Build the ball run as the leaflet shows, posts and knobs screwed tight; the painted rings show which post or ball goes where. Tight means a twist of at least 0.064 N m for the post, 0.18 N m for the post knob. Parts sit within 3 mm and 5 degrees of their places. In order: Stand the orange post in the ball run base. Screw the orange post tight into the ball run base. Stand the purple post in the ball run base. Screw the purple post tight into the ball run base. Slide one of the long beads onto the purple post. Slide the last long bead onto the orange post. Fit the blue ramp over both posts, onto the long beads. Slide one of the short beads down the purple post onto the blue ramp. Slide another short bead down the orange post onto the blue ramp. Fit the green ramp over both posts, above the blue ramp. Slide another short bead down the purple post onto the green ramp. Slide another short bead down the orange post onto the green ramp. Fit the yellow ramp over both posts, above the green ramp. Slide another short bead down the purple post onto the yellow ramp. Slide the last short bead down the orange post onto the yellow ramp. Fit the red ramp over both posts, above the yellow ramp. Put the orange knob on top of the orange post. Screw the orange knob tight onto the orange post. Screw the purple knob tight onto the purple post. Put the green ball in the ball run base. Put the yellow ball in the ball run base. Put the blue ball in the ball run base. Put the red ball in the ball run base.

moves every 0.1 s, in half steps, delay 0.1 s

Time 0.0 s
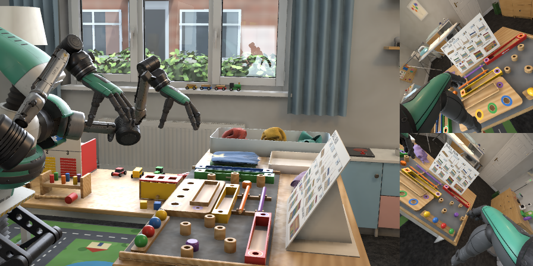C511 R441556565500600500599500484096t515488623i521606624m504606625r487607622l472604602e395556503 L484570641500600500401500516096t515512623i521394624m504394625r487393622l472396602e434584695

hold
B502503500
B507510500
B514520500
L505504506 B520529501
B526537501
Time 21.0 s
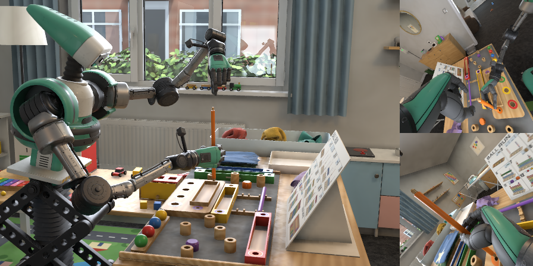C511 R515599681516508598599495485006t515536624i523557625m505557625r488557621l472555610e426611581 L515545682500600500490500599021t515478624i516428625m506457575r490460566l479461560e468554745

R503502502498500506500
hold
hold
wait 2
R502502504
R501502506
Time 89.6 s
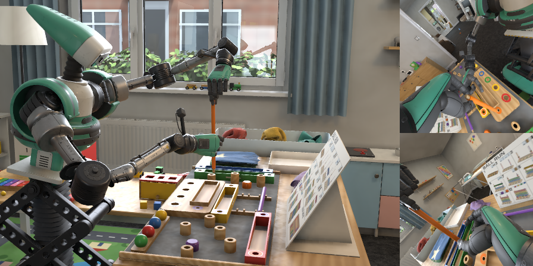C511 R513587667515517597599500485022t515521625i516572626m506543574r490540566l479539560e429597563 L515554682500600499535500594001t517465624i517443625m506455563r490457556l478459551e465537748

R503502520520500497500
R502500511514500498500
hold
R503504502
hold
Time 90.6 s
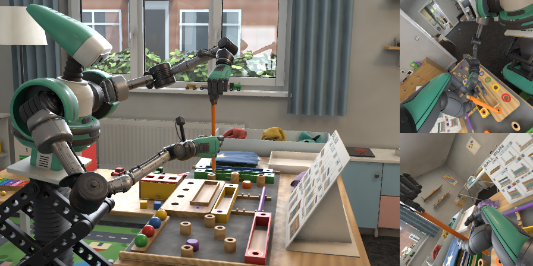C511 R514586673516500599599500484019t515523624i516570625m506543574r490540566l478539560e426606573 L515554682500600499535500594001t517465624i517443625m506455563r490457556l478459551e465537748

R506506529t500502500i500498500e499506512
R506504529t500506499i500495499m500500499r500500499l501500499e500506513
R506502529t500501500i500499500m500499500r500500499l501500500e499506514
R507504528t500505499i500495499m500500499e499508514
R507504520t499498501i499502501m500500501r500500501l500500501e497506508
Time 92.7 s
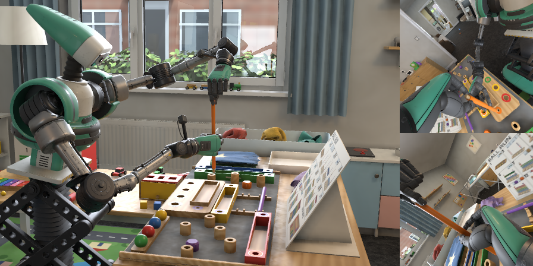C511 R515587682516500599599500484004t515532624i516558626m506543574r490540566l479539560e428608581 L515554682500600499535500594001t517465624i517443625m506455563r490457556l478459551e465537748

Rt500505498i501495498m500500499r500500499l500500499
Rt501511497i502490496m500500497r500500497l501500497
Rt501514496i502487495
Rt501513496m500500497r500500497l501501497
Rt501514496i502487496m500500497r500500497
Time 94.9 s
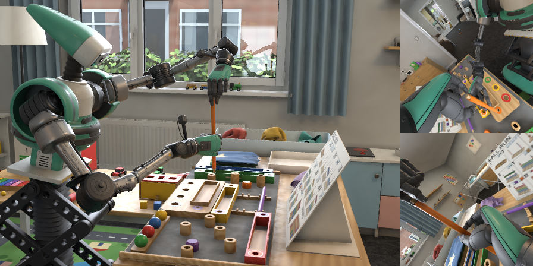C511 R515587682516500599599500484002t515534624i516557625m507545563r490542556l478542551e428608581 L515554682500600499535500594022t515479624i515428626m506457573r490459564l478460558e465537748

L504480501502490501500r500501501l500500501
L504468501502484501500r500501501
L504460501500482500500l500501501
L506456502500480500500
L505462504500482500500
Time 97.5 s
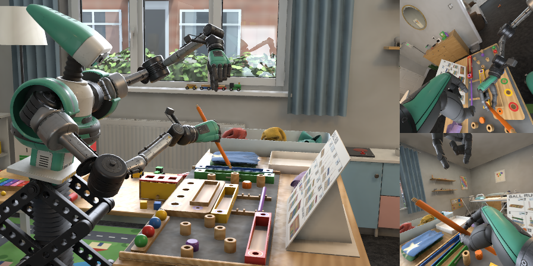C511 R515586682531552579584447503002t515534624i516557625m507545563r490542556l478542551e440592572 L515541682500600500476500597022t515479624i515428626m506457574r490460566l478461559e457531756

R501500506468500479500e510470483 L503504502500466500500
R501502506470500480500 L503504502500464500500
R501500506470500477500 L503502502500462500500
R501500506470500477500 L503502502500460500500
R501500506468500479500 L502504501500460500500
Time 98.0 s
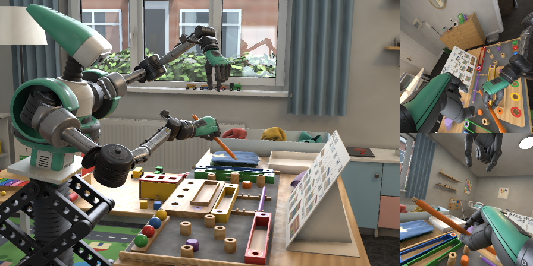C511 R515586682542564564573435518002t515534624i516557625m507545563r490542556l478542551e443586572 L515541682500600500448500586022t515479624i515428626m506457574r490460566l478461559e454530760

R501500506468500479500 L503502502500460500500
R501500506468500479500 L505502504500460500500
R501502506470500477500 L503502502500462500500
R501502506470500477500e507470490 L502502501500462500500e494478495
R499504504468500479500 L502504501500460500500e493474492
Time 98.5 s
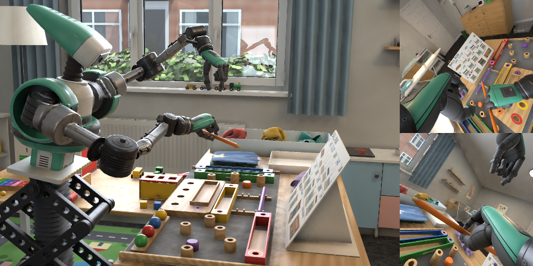C511 R515586682556570545559429537002t515534624i516557625m507545563r490542556l478542551e447580573 L515542682500600500421500562022t515479624i515428626m506457574r490460566l478461559e451528761

R499502504468500479500 L502504501500460500500
R501506506468500479500 L502506501500460500500
R502504507470500477500 L503506502500460500500
R501504506470500477500 L503508502500460500500
R499504504468500479500 L502508501500460500500
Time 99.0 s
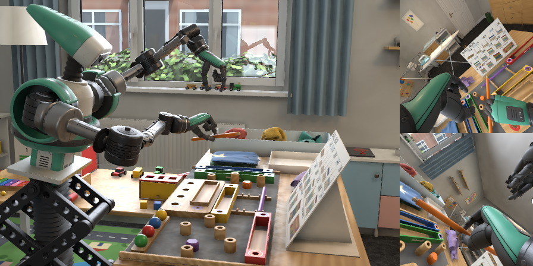C511 R515586682570567525545432557002t515534624i516557625m507545563r490542556l478542551e450573575 L515542682500600499404500529022t515479624i515428626m506457574r490460566l478461559e450525760

R501506506468500479500 L502508501500460500500
R501508506468500479500e506472499 L504508501500462500500e506470472
R501506506468500479500 L504508501500464500500
R499506504470500477500 L503506502500464500500
R499508504471500478500 L502508504502466501500
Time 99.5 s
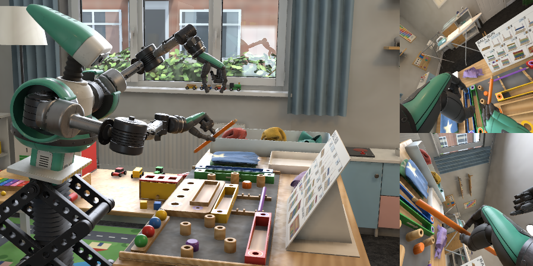C511 R515587682584554505531445577002t515534624i516557625m507545563r490542556l478542551e454566578 L515544682501600499400500491022t515479624i515428626m506457574r490460566l478461559e452519755

R501506506468500479500 L503506502502470501500
R501508506468500479500 L503506502500472500500
R502510504470500477500e503478502 L503508502500474500500
R499516504470500477500e505480504 L503506502500476500500
R499518504470500477500 L502504501500480500500
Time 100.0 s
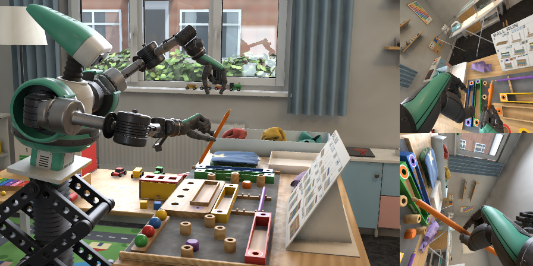C511 R515587682592538494522461589002t516534624i516557625m507545563r490542556l478542551e455562582 L515545682501600500405500468022t515479624i515428626m506457574r490460566l478461559e453517751

R499522504470500477500 L503506502500482500500
R500518503471500476500 L503504502500484500500
R500520503471502476500 L503504502502486501500e502480477
R500520503471502476500 L502504501500488503500
R502520501471502478500 L502504501500490500500
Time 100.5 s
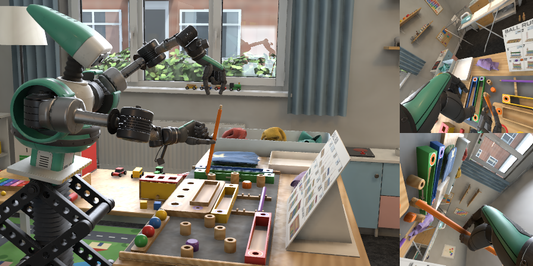C511 R514591682598511485516485597002t516534624i516557625m507545563r490542556l478542551e457560588 L515545682500600500412500452022t515479624i515428626m506457574r490460566l478461559e454514747

R502520501474500481500 L502506501500492500500
R502514504481500486500
R502510504489500492500 L503504502499498502500
R500506503495500496500
R502504501e499490492
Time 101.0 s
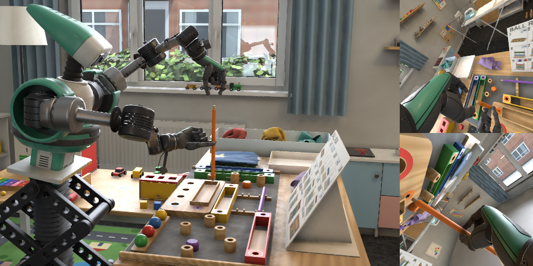C511 R514593682599497484516497599002t516534624i516557625m507545563r490542556l478542551e458560590 L515545682500600500414500449022t515479624i515428626m506457574r490460566l478461559e455514746

hold
hold
R503504502 L503508502
R503506502 L504514501
L504522501
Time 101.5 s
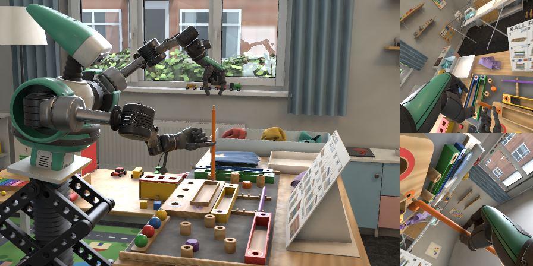C511 R514594682599497484515497599002t516534624i516557625m507545563r490542556l478542551e458559591 L515546682500600500414500449022t515479624i515428626m506457574r490460566l478461559e455515746

R502508501499500502500 L503528502
R502508501 L502534504
R502510501497500500500 L502536504
R502508501 L503536502
L503532502
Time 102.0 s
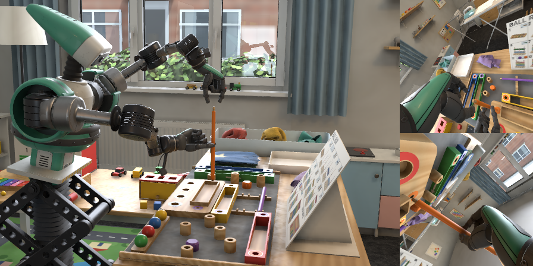C511 R513595682599497484515499599002t516534624i516557625m507545563r490542556l478542551e458560591 L515554682500600500414500449022t515479624i515428626m506457574r490460566l478461559e456517748

L503524502
L503516502
L503510502
hold
hold
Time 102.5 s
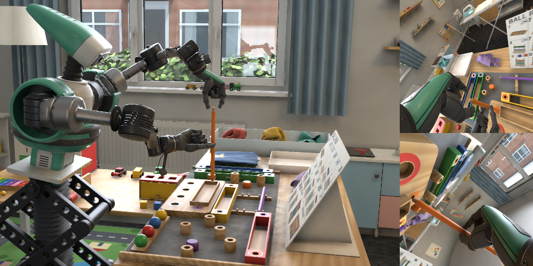C511 R513595682599497484515499599002t516534624i516557625m507545563r490542556l478542551e458560591 L515558682500600499414500449022t515479624i515428626m506457574r490460566l478461559e457519748

hold
hold
R502504504
R502504507
R504504508
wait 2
R503506502
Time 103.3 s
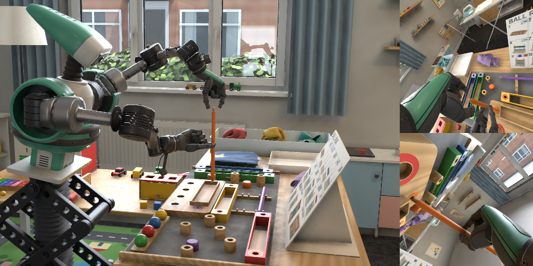C511 R514595683599497484516499599002t516534624i516557625m507545563r490542556l478542551e458560592 L515558682500600499414500449022t515479624i515428626m506457574r490460566l478461559e457519748

hold
R500506503
R500506503
R503508502
hold
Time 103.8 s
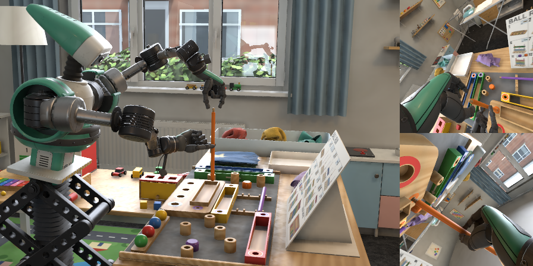C511 R514596683599497484516499599002t515534624i516557625m507545563r490542556l478542551e458561592 L515558682500600499414500449022t515479624i515428626m506457574r490460566l478461559e457519748

R503506502
R502506501
R500508503e496508485
R502502504e498496489
hold
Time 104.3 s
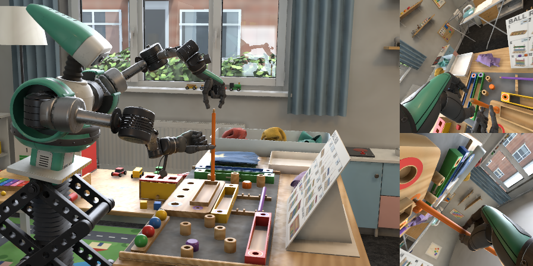C511 R514596683599497484516499599002t515534624i516557625m507545563r490542556l478542551e457561592 L515558682500600500414500449022t515479624i515428626m506457574r490460566l478461559e457519748

hold
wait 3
L502508504t500496500i500505500
L502512504
L503520502t500496501i500505500
L503528502t500501500i500502499
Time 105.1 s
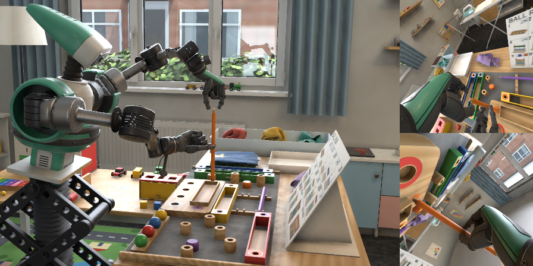C511 R514596683599497484516499599002t516533624i516557625m507545563r490542556l478542551e458561592 L515559682500600500414500449017t515476624i515431626m506457574r490460566l478461559e457519749

L503532502t500495499i500506499m500500499r500500499
L502530504t499498500i499501500m500500501r499500500
L502524504t500496499i500503499m500499500r500499500
L502516504t500491498i501508498m500500498r500499498l501499498
Lt500501500i500498500m499500500r500500501l501500500
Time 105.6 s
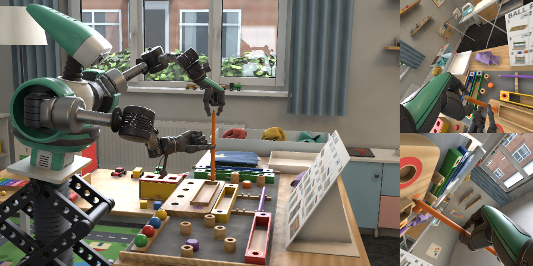C511 R514596683599497484516499599002t516533624i516557625m507545563r490542556l478542551e458561592 L515565682500600500414500449011t515472624i515435625m506457574r490460566l478461559e458522749

Li499496501m500500501l500500501
Lr500500501
hold
Lt500498500i500501500
Lt500495500i500504500
hold
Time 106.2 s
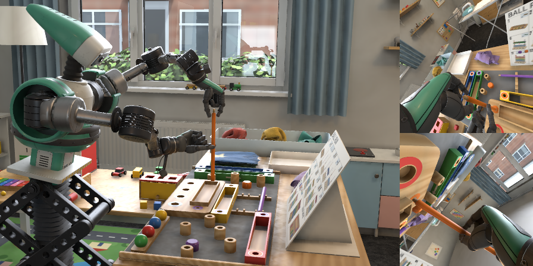C511 R514596683599497484516499599002t516533624i516557625m507545563r490542556l478542551e458561592 L515566682500600500414500449010t515471624i515436625m506456574r490459566l478461560e458522750

Lt500496500i500504500
Lt500497500i500504500
Lt500497500i501504500
Lt500501500i501504500
Lt500498499i500502499
Lt501491497i501508497m500500498r500500498l501500498
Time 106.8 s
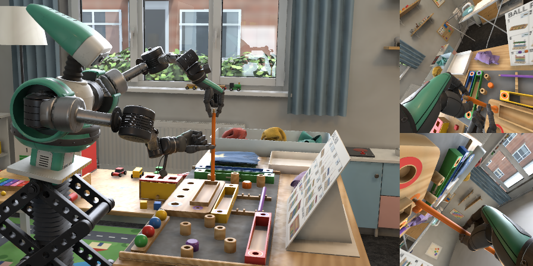C511 R514596683599497484516499599002t516533624i516557625m507545563r490542556l478542551e458561592 L515566682500600500414500449003t515467624i516441625m506456574r490459565l479461559e458522750

Lt501484495i502514495m500500497r500500497
Lt502484495i503515495m500500497r500500497l501500497
Lm500500497r500500497l501500497
Li502515494m500500497r500500497
Lt502485495m500500497r500500497l500500498
Lm500500497r500500497l500500498
Rt501511497i502491497
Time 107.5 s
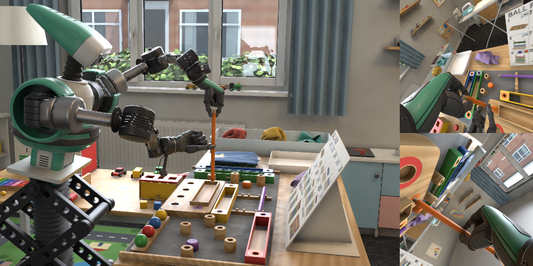C511 R514596683599497484516499599002t516533624i516557625m507545563r490542556l478542551e458561592 L515566682500600500414500449002t515466624i516442625m507456569r490460561l479461555e458522750

Rt500504499i500497499 Lt502484495m500500497r500499497l500499498
Rt500499500i500501500
Rt500499500 Lm500500497l500499498
Rt500499500i500502500
Rt500498500i500503500 Lm500499498r499499499l500499499
Rt500495500i499507500m500500502r500499501l500499501
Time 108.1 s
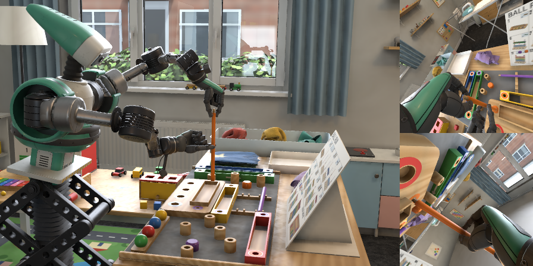C511 R514596683599497485515499599006t516531624i516559625m507545563r490542556l478542551e458561592 L515566682500600499414500449002t515466624i516442625m507456564r490459557l479460552e458522750

Rt499490499i499511500r501497503l500500503
Rt499493500i499510500m500499507r500499506l500499504
Rm500499504r500499505l501497504
Rm500499507l501498504
Rm500500502r500500502l501499503
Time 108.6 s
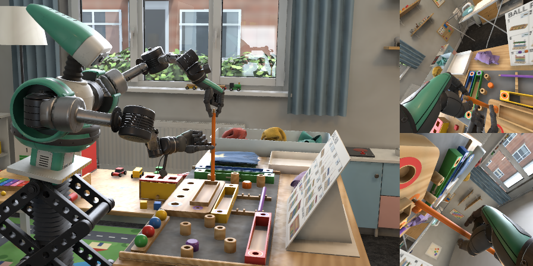C511 R514596683599497485515499599020t515522624i515571625m507544568r490540561l478540555e458561592 L515566682500600499414500449002t515466624i516442625m507455563r490458556l478459551e458522750

Rm500500502r500500502
Rm500500502r500500502l500500502
Rr500500502
Rm500500502r500500502
Rm500500502
L503504502500502500500
L503504502500516500500
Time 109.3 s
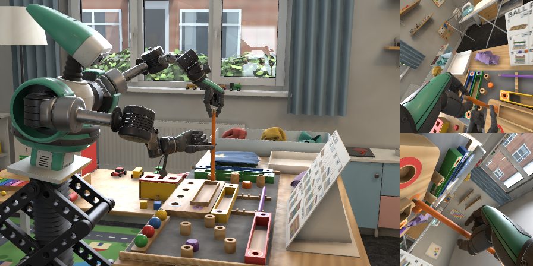C511 R514596683599497484515499599020t515522624i515571625m507543574r490540566l478539559e458561592 L515566682500600500414500449002t515466624i516442625m507455563r490458556l478459551e458522750

L503506502500532500500
L503506502500538500500
L503506502500540500500
L503506502499540502500
L502506501499540502500
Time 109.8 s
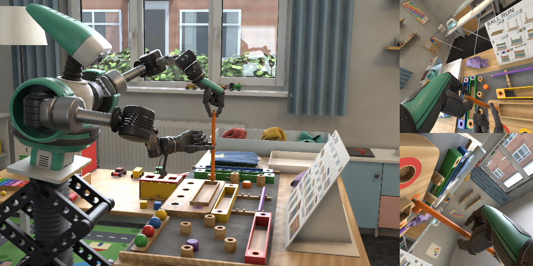C511 R513596683599497485515499599020t515522624i515571625m507543574r490540566l478539559e458561592 L515566683500600500402500480002t516465624i516442625m507455563r490458556l478459551e454526757

L503506500500540500500
L504506501500540500500
L503506502499542502500
L502506501499542502500
L503504500500540500500
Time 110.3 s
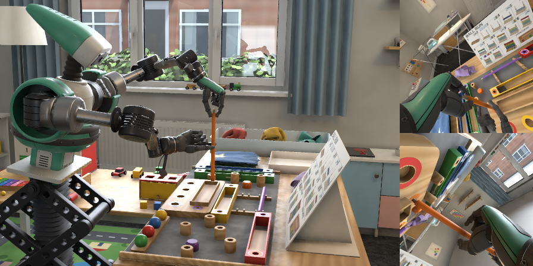C511 R513596683599497485515499599020t515522624i515571625m507543574r490540566l478539559e458561592 L515566682500600500401500513002t516465624i516442625m507455563r490458556l478459551e451530762

L504506501500540500500
L502506501499540502500
L502504501499540502500
L503504500499540502500
L503506500499540502500
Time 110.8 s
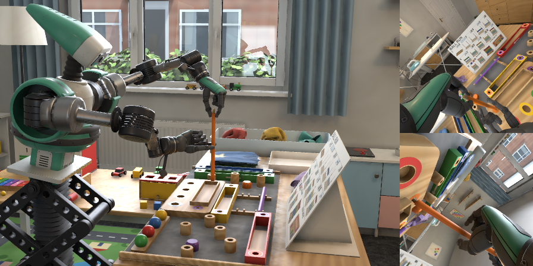C511 R514596683599497484515499599020t515522624i515571625m507543574r490540566l478539559e458561592 L515566682500600500412500547002t516465624i516442625m507455563r490458556l478459551e449535766

L502506501500540500500
L502504501500540500500
L503504500499540502500
L503506500499540502500
L502506501500540500500
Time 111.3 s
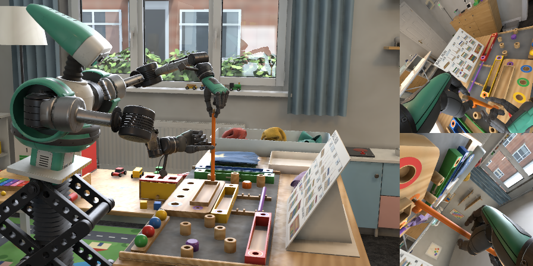C511 R514596683599497484515499599020t515522624i515571625m507543574r490540566l478539559e458561592 L515566682500600500437500578002t516465624i516442625m507455563r490458556l478459551e450538766

L502504501500540500500
L503504500499540502500t500485495r500499499l500499500
L503506500499540502500
L502506501500540500500
L502504501500540500500
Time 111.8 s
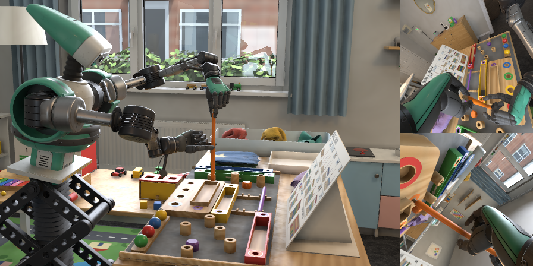C511 R514596683599497484516499599020t515522624i515571625m507543574r490540566l478539559e458561592 L515566682500600500470500595002t515465624i516442625m507455563r490457556l478458551e454541764

L502504501500540500500
L503504500502540501500
L502506501502540501500
L502506501500540500500
L502504501499540502500
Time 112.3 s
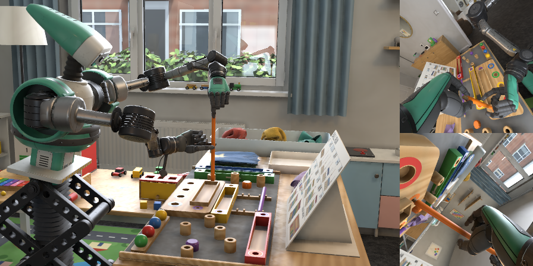C511 R514596683599497484516499599020t515522624i515571625m507543574r490540566l478539559e458561592 L515566682500600500506500600002t515465624i516442625m507455563r490457556l478458551e459542758

L502504501502540501500
L502504501502540501500
L502504501502538501500
L502506501500524500500
hold
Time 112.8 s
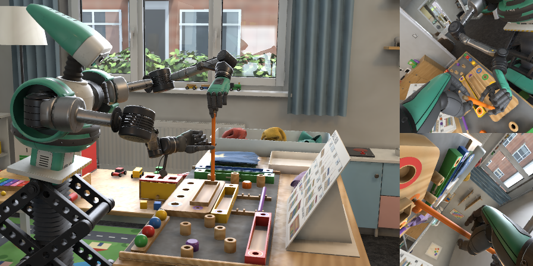C511 R514596683599497484516499599020t515522624i515571625m507543574r490540566l478539559e458561592 L515566682500600500537500593002t515465624i516442625m507455563r490457556l478458551e464543751

L502504501
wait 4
L502502501
hold
hold
hold
L502500501
hold
hold
L502498501
hold
hold
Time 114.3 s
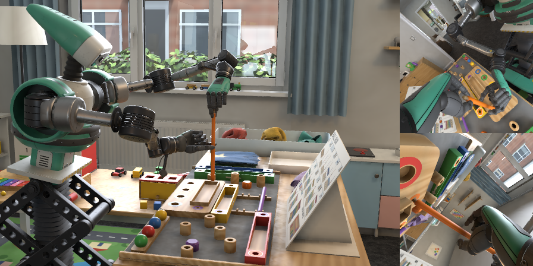C511 R514596683599497484516499599020t515522624i515571625m507543574r490540566l478539559e458561592 L515566682500600500538500593002t515465624i516442625m507455563r490457556l478458551e464543751

hold
L504500501
L504502501
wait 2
Lt501489497i502510497m500500501
Lt500500499i500500499m500500502r500501501l500500501
Lt500505500i500495500r500501502l500501502
L503502502m500500503r500501503
Ll501501502
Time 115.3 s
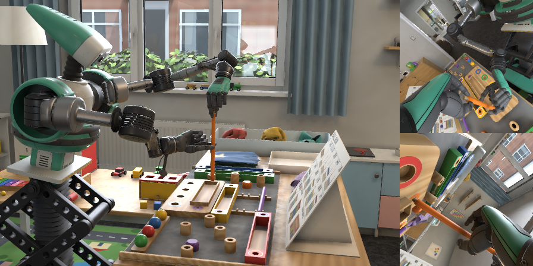C511 R514596683599497484516499599020t515522624i515571625m507543574r490540566l478539559e458561592 L515566682500600500538500593007t515469624i516440625m507455565r490458557l478459552e464543751

Lt501501500i499499500m500500502r500500502l501500502
Lm500500502
Lt501497500i500503500r500500501
Lt501491498i502509498r500500501l500500501
Lt501485497i503515497
Lt497486497i502515496m500500501r500500501
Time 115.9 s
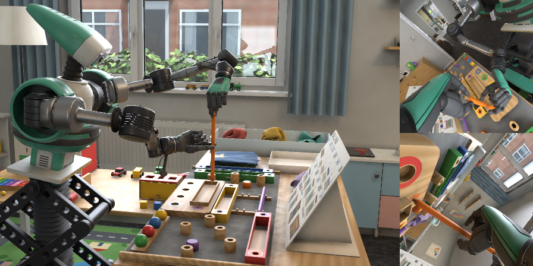C511 R514596683599497484515499599020t515522624i515571625m507543574r490540566l478539559e458561592 L515566682500600500538500593003t516466624i517442625m507455568r490458561l478459555e464543751

hold
Lt498486496
Li503514495
Lt499485496i504514495l500500501
Lt499484496
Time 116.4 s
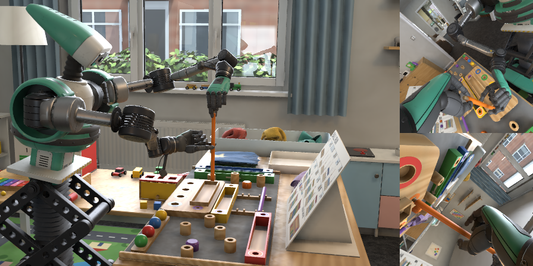C511 R513596683599497484515499599020t515522624i515571625m507543574r490540566l478539559e458561592 L515566682500600500538500593002t514466624i517443625m507455569r490458561l478459555e464543751

hold
Lt501484496i501515495m500500501
Lt502484496
Lt496497499i503503499r500500501
Lt495499499i503500499
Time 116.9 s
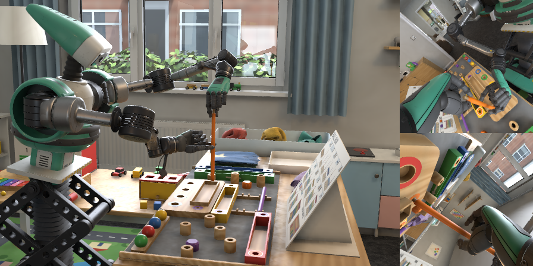C511 R513596683599497484515499599020t515522624i515571625m507543574r490540566l478539559e458561592 L515566682500600500538500593000t508463625i524446625m507455570r490458562l478459556e464543751

Lt494500499i504498499
Lt497502500i502497500
Lt503505500i498495500
Lt509506500i492494500
Lt512505500i489495500
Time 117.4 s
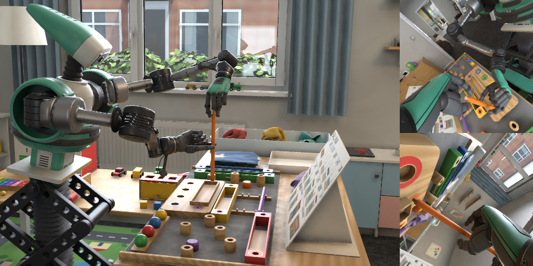C511 R514596683599497484516499599020t515522624i515571625m507543574r490540566l478539559e458561592 L515566682500600500538500593003t505466624i525441625m507455570r490458562l478459556e464543751

Lt509502500i492499500
Lt505495499i497506499
Lt502488497i501512497
Lt501485496i502515496
Lt498486497
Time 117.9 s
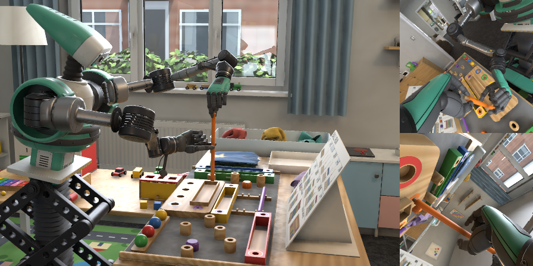C511 R514596683599497484516499599020t515522624i515571625m507543574r490540566l478539559e458561592 L515566682500600500538500593002t516466624i516442624m507455570r490458562l478459556e464543751

Li502513496
Lt498486496i503513495
Lt498485496i503514495
Li503514495
Lt500484496i503514495
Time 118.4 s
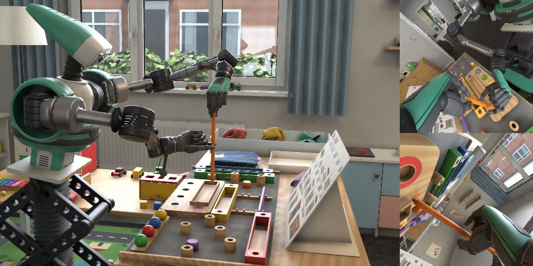C511 R514596683599497484515499599020t515522624i515571625m507543574r490540566l478539559e458561592 L515566682500600500538500593002t513465624i518443625m507455570r490458562l478459556e464543751

hold
Lt502484496i501515495
hold
Lt496498500i502501500
Lt495501500i503498500
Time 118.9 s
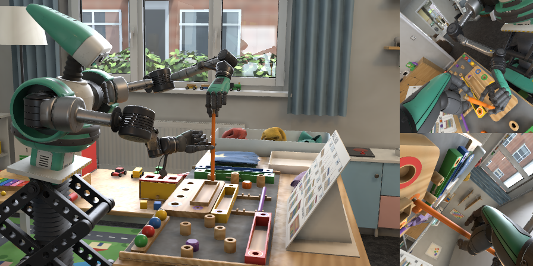C511 R514596683599497484515499599020t515522624i515571625m507543574r490540566l478539559e458561592 L515566682500600500538500593000t507463624i525447625m507455570r490458562l478459556e464543751

Lt496502500i503497500
L504504501t501504500i500495500
Lt506506500i494494500
Lt511506500i490494500
Lt510504500i490496500
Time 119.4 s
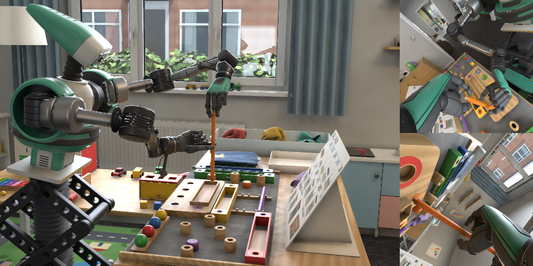C511 R514596683599497484516499599020t515522624i515571625m507543574r490540566l478539559e458561592 L515566682500600500538500593005t508467625i523440625m507455570r490458562l478459556e464543751

Lt507498499i495503499
Lt503490498i499510498
Lt501485496i502515496
Lt498486496i502514496
hold
